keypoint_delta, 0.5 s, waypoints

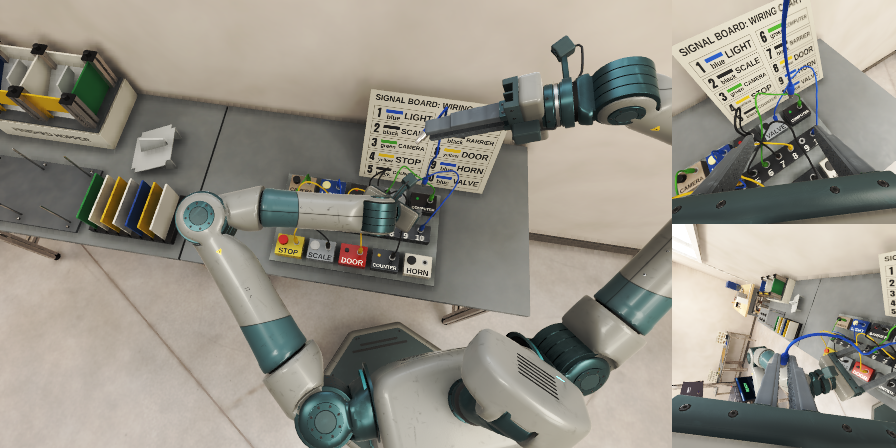R 169 547 376, -84 53 13, 54 84 7, 12. L 165 902 398, 32 82 47, 82 0 -57, 100. Base. Camera 1157, 0 94 35, 100 0 0

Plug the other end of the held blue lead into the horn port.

R492503499505505504491485503 L499500500501500500501500500 B500500500
